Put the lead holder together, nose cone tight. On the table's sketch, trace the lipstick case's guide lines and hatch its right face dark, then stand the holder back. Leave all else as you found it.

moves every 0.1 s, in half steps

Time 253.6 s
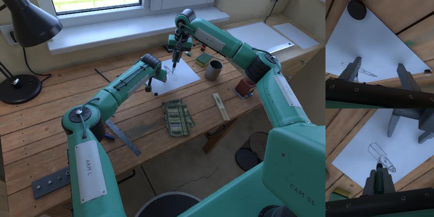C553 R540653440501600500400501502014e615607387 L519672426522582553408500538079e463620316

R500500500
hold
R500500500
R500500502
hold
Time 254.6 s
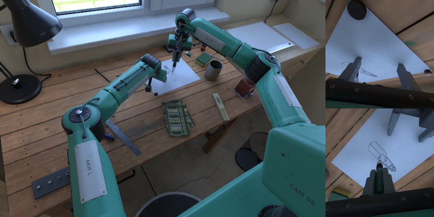C553 R540653441500600500400500502014e615607387 L519672426522582553408500538079e463620316

hold
hold
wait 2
R500500498
R501498496
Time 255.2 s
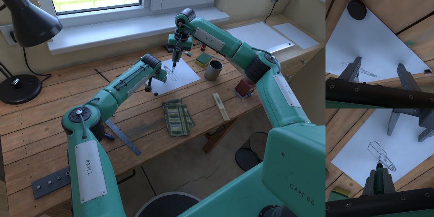C553 R540653441500600500400500502014e615607387 L519672426522582553408500538079e463620316

R501496496
R498494498
R498492498
R498492498
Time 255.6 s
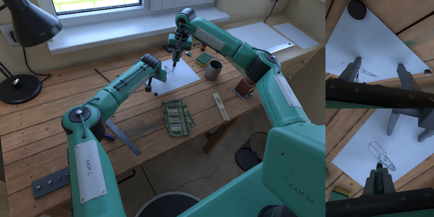C553 R540652441500600501400500502014e615606387 L519672426522582553408500538079e463620316

hold
R500496498
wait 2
R493496493
R488496488
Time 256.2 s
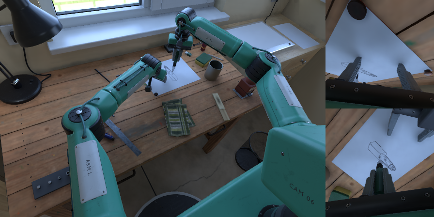C553 R539652441500600500400500502014e615606387 L519672426522582553408500538079e463620316

R484496483
R484496483
R482498483
R482500485
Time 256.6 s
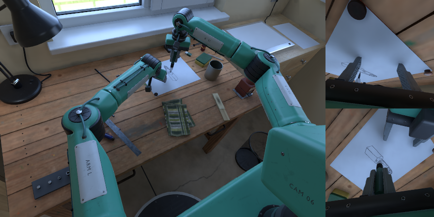C553 R536651438500600501400500502014e613606387 L519672426522582553408500538079e463620316

R486504488
R491506491
hold
hold
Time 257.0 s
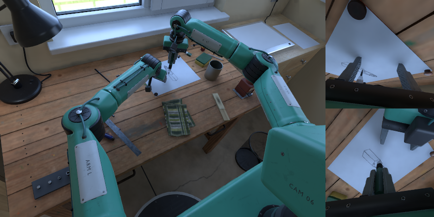C553 R534653436500600501400500502014e613607387 L519672426522582553408500538079e463620316

R498498498
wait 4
R498500498
hold
R500502498
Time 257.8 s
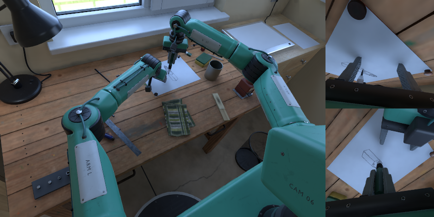C553 R534653436500600501400500502014e612607387 L519672426522582553408500538079e463620316

hold
R500502498
hold
hold
hold
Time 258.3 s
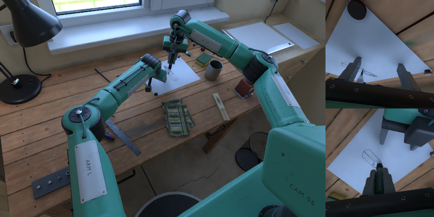C553 R534653436500600501400500502014e612607387 L519672426522582553408500538079e463620316

R501500496
hold
hold
R503500496
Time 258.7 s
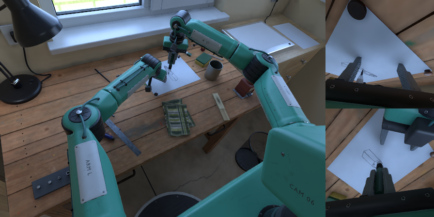C553 R534653436500600501400500502014e613607387 L519672426522582553408500538079e463620316

hold
hold
R502500498
R502500498
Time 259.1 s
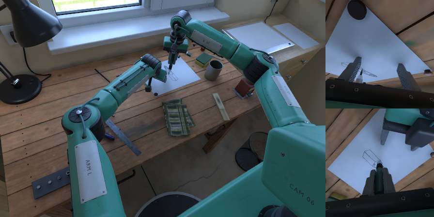C553 R534653435500600501400500502014e613607387 L519672426522582553408500538079e463620316

R504502499
R504500499
R504500499
R504502499
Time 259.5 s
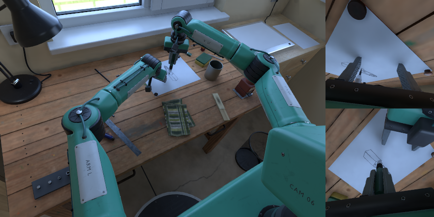C553 R535653435500600501400500502014e614607387 L519672426522582553408500538079e463620316

R504502499
hold
R502500500
R502500500
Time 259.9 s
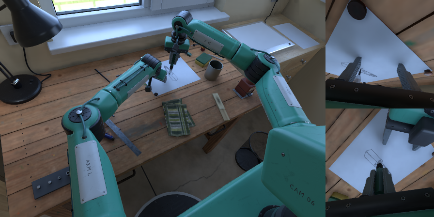C553 R536653436500600500400500502014e615607387 L519672426522582553408500538079e463620316

R502500498
hold
hold
R500498498
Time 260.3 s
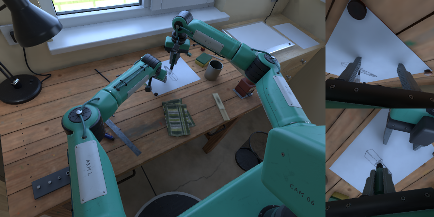C553 R536653436500600501400500502014e615607387 L519672426522582553408500538079e463620316

R500496498
R500494498
R498492498
R494492497
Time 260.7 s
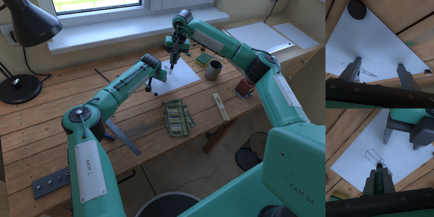C553 R536652436500600501400500502014e615607387 L519672426522582552408500538079e463620316

R492494499
R490496499
R492498499
R492498499
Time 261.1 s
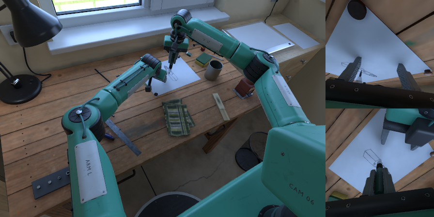C553 R534652436500600500400500502014e613607387 L519672426522582553408500538079e463620316

R492498497
R494500497
hold
R500500498
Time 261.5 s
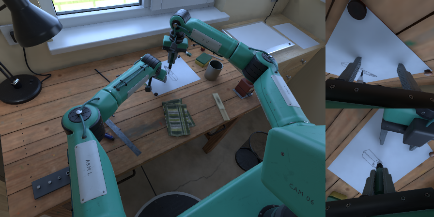C553 R534652436500600501400500502014e612607387 L519672426522582553408500538079e463620316

hold
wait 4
R500500498
hold
R501502496
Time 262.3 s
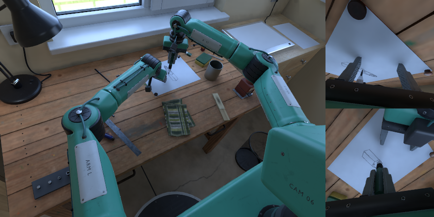C553 R534653436500600501400500502014e613607387 L519672426522582553408500538079e463620316

hold
R500500498
hold
R500500498
hold
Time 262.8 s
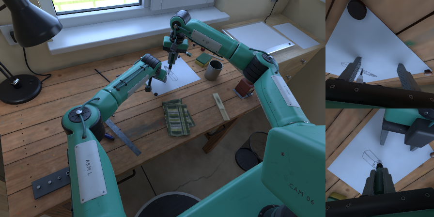C553 R534653435500600501400500502014e613607387 L519672426522582553408500538079e463620316

R501500496
R501500496
R503500494
R503500494
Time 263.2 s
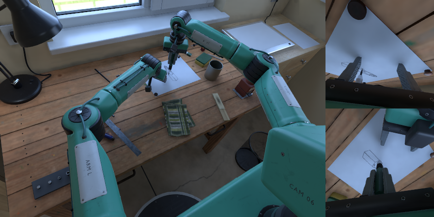C553 R534653435500600501400500502014e614607387 L519672426522582553408500538079e463620316

R503500494
R501500494
R501500494
R503500494
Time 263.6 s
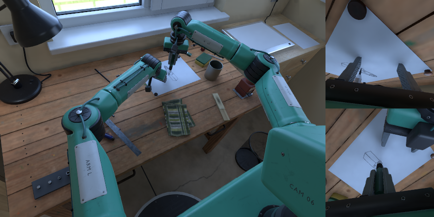C553 R535653434500600501400500502014e614607387 L519672426522582552408500538079e463620316

R503500494
R503500494
R503500492
hold
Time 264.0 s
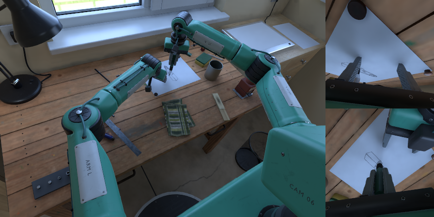C553 R535653433500600501400500502014e616607387 L519672426522582552408500538079e463620316

R501500494
R501500494
hold
R501500496
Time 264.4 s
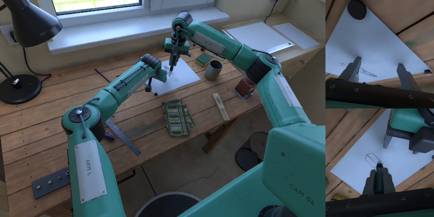C553 R536653433500600501400500502014e616607387 L519672426522582552408500538079e463620316

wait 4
R500500498
hold
R503500496
R505500495
hold
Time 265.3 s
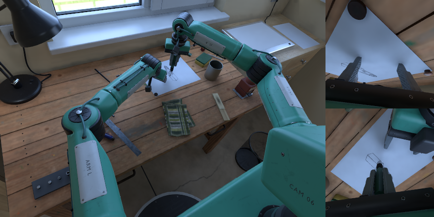C553 R536653432500600501400500502014e617608387 L519672426522582552408500538079e463620316

R503502494
R501502494
R503502494
R503502492
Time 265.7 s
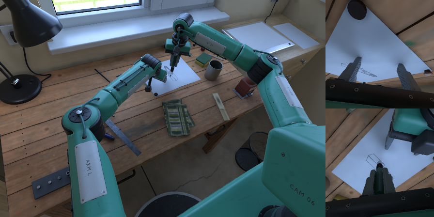C553 R537653431500600501400500502014e618608387 L519672426522582552408500538079e463620316

R503502492
R503502492
R503502492
R503502492
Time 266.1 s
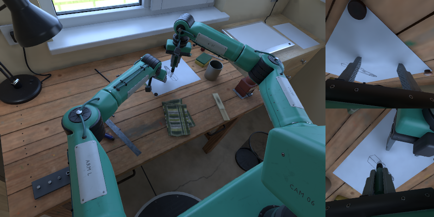C553 R537653430500600501400500502014e619608387 L519672426522582552408500538079e463620316

R503502492
R503502492
hold
R503502494
